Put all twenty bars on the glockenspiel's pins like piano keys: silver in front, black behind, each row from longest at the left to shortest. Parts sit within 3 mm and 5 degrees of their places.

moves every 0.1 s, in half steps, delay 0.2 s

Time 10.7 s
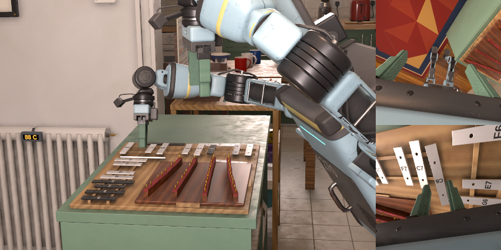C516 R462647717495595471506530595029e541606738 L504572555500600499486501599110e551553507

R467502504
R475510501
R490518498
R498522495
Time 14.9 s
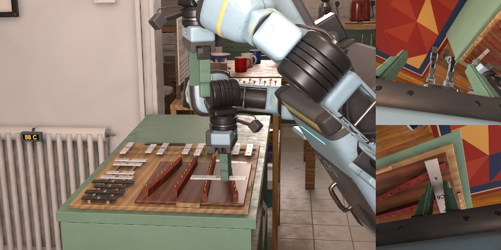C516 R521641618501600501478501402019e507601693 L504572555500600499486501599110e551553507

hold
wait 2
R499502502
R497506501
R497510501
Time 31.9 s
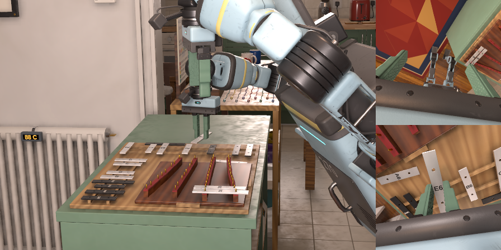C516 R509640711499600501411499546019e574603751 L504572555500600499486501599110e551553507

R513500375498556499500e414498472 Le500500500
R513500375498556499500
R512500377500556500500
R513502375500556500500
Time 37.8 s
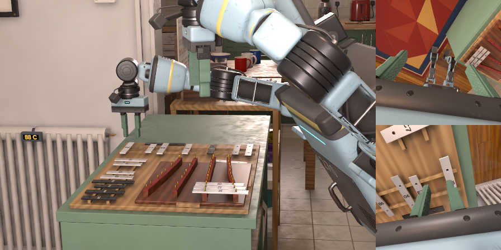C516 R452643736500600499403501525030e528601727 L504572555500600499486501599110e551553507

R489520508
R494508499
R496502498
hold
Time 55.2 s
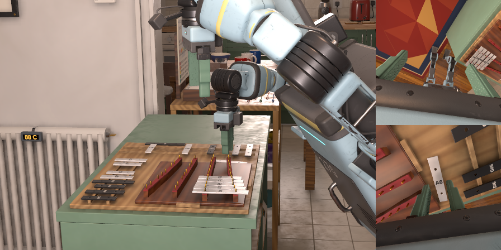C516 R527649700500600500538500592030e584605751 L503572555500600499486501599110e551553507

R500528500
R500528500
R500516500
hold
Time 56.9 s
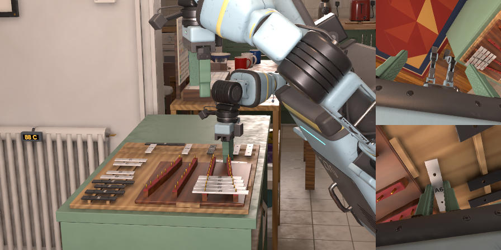C516 R528656700500600500537500593019e585605751 L504572555500600499486501599110e551553507

R493446486500498500500
R486452464500496500500
R477460436500492500500
R472472414500488500500
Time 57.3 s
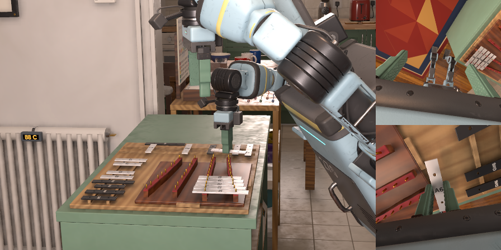C516 R527646698500600500537500593019e582604751 L504572555500600499486501599110e551553507

R471482402500488500500e377484466
R474490397500488500500e376480454 Le504496497
R477496394500488500500e382482441
R483502397498488499500e393486436
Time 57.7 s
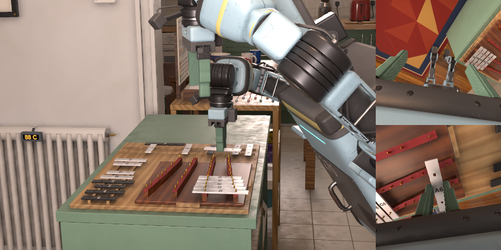C516 R521640679500600501529499596019e559602747 L504572555500600499486501599110e551553506

R488506399498488499500e404488432
R494512415499490502500
R498522439499494502500
R500524467498496499500
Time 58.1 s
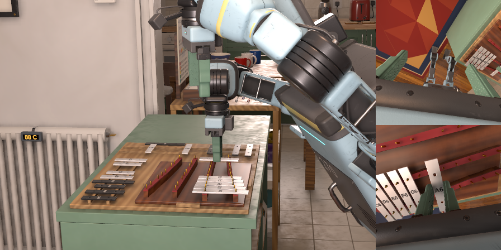C516 R517641656500600501520499598019e534598732 L503572555500600499486501599110e551553507

R499516488498498499500
R498508499
hold
hold
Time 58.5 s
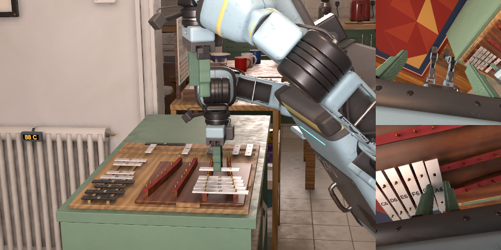C516 R517645650500600500517500598019e526599725 L504572555500600499486501599110e551553507

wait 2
R502500501
hold
R501504498
R500508500
R500508500
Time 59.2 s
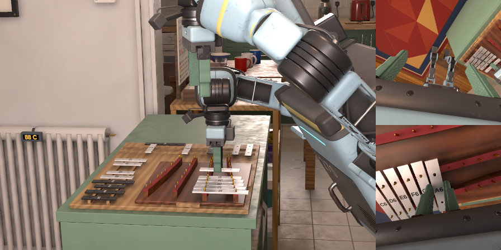C516 R517645650500600500518500598019e526600726 L504572555500600499486501599110e551553507

R500508500
R500508500
hold
R500502500
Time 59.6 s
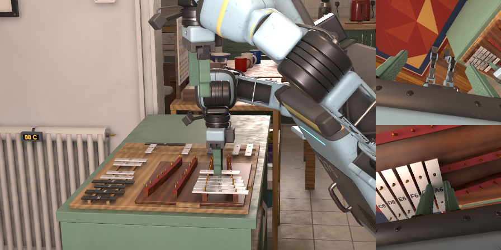C516 R517647650500600500518500598019e526601726 L504572555500600499486501599110e551553507

hold
hold
R500500500500498500515
R500500500500498500511
R500500500500500500500
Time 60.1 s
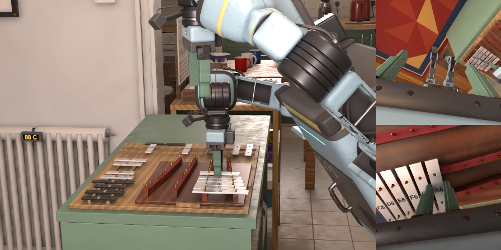C516 R517648650500600500518500598019e526601726 L504572555500600499486501599110e551553507

hold
R500498500
R502482501
R501468503
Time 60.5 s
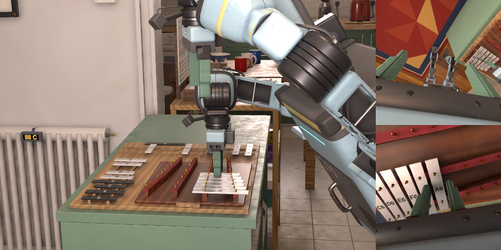C516 R517648650500600500517500599030e526601726 L504572555500600499486501599110e551553507

R497464512500494500500
R492470527500484500500
R486478558500468500500
R478486587500454500500
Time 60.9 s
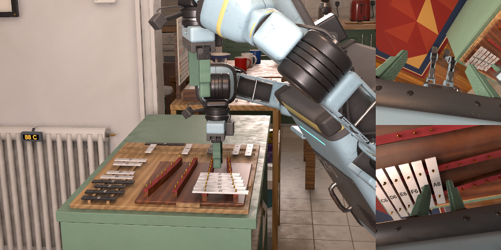C516 R517642651500600500515500599030e527599727 L504572555500600499486501599110e551553507

R475494603501444498500e581508563
R473498609501440498500e586508556
R473500609500440500500e584510547
R471502612502438501500
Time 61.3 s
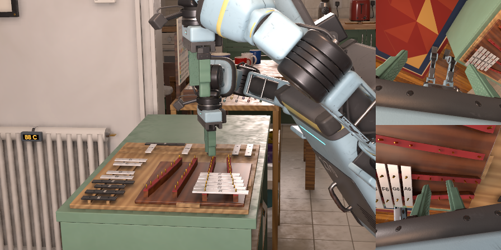C516 R512639671500600500477500597030e541600738 L504572555500600499486501599110e551553507

R472500615502436501500
R472500615500436500500
R471502617500436500500
R471506617502436501500
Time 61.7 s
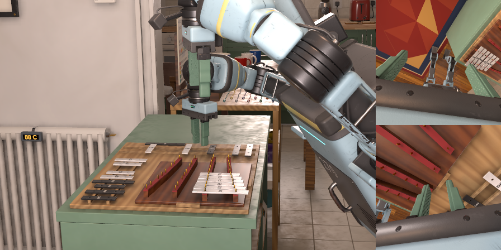C516 R506639696500600500435500576030e559602747 L504572555500600499486501599110e551553507

R471518612502436501500
R472532606502440501500
R478540585502454501500
R484544557502468501500
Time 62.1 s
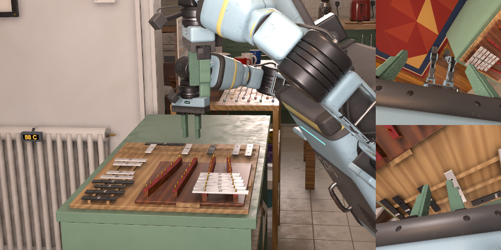C516 R501641719500600499410500543030e569604750 L504572555500600499486501599110e551553507

R491534529502482501500
R496518509
R499508502500498500500
R500502500
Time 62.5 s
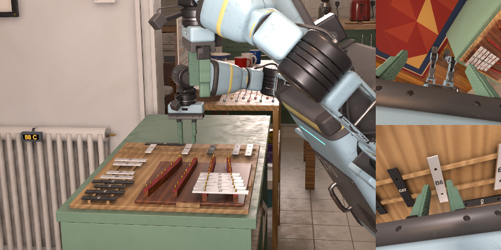C516 R497649732500600500402500518030e571604750 L504572555500600499486501599110e551553507

hold
hold
R498508499
R498516499
R498520499500502500500
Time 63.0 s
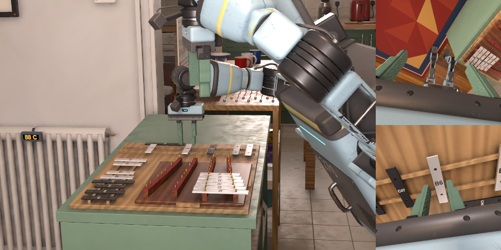C516 R497650733500600500401500517030e571604750 L504572555500600499486501599110e551553507

R500518500
R500512500
hold
hold
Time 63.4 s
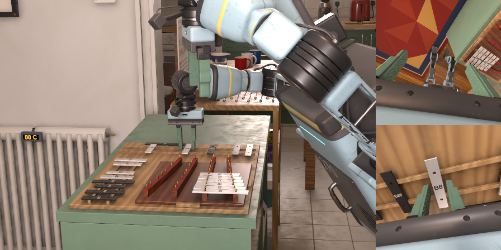C516 R497654732500600500402500518030e571604750 L504572555500600499486501599110e551553507

hold
R500498500500500500470
hold
R500500500
hold
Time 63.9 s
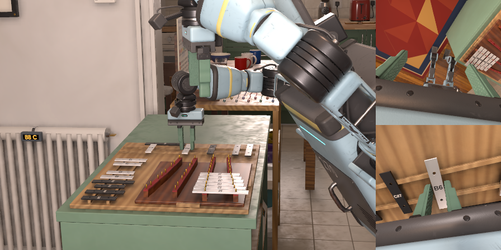C516 R497654732500600500402500518020e571604750 L504572555500600499486501599110e551553507

R500488500
R500466500
R503452495500504500500
R506452483500510500500
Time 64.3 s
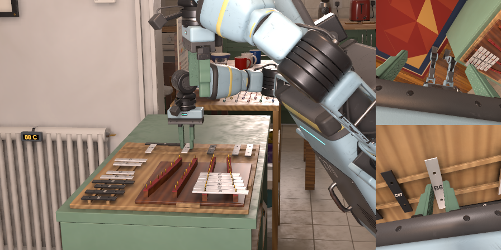C516 R497652732500600500402500518019e571604750 L504572555500600499486501599110e551553507

R511458459500522500500
R518466433500538500500
R525476410500552500500
R528486398500560500500
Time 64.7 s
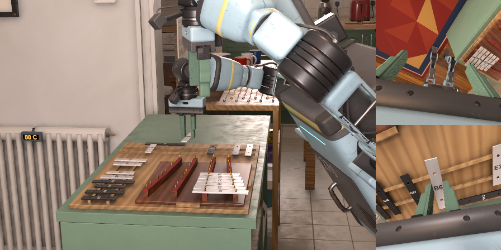C516 R499642726500600500405500531019e570604750 L504572555500600499486501599110e551553507

R531492393500564500500
R532498391498564499500
R532500391498564499500e451492486 Le500500500
R532502391498564499500
